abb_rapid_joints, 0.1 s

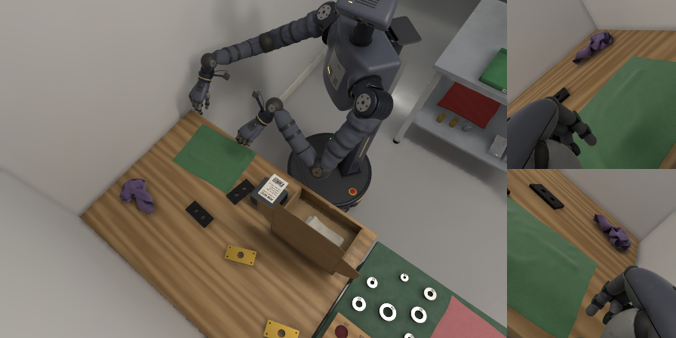R joints 49 26 -36 73 65 -64 -24, 667 -143 106, 7 14 -99, 69 71 15, 15, tips 15 26 124, 15 68 126, 6 44 74, -10 40 66, -22 39 59. L joints 32 15 -50 115 -8 -103 68, 521 67 107, 19 -3 -98, -92 -35 -17, 18, tips 15 -24 124, 16 -69 125, 7 -44 74, -10 -40 66, -22 -39 59. Torso joints 721. Base. Camera 603 848 1386, -6 -44 -89, -97 23 -5
T_ROB_R: MoveAbsJ [49.2,26.3,-36.1,73.5,65.0,-63.8,-24.3], vmax, fine, tool0;
T_ROB_R: g_MoveTo 14.9;
T_ROB_R: Set_thumb [14.8,25.8,124.5];
T_ROB_R: Set_index [15.2,67.8,125.6];
T_ROB_R: Set_middle [6.1,43.7,73.9];
T_ROB_R: Set_ring [-9.7,40.0,65.7];
T_ROB_R: Set_little [-21.6,39.4,59.0];
T_ROB_L: MoveAbsJ [32.3,14.9,-50.2,115.2,-8.1,-103.3,68.3], vmax, fine, tool0;
T_ROB_L: g_MoveTo 17.8;
T_ROB_L: Set_thumb [15.2,-23.8,124.1];
T_ROB_L: Set_index [15.5,-69.5,125.4];
T_ROB_L: Set_middle [6.7,-43.9,73.8];
T_ROB_L: Set_ring [-10.0,-39.9,66.3];
T_ROB_L: Set_little [-21.5,-38.8,59.5];
Set_torso [721.4];
Set_base [0.0,0.0,0.0];

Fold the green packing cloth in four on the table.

T_ROB_R: MoveAbsJ [50.7,23.4,-37.3,71.0,64.7,-63.9,-25.4], vmax, fine, tool0;
T_ROB_R: g_MoveTo 14.7;
T_ROB_R: Set_thumb [14.8,25.0,124.6];
T_ROB_R: Set_index [15.0,67.5,125.6];
T_ROB_R: Set_middle [6.0,43.8,74.2];
T_ROB_R: Set_ring [-9.7,40.4,66.0];
T_ROB_R: Set_little [-21.3,39.7,58.7];
T_ROB_L: MoveAbsJ [31.1,16.6,-48.9,117.0,-8.4,-104.2,68.8], vmax, fine, tool0;
T_ROB_L: g_MoveTo 18.3;
T_ROB_L: Set_thumb [15.3,-23.8,124.2];
T_ROB_L: Set_middle [6.6,-43.9,73.7];
T_ROB_L: Set_ring [-10.1,-39.9,65.7];
T_ROB_L: Set_little [-21.3,-38.8,59.6];
Set_base [0.0,0.0,-1.6];
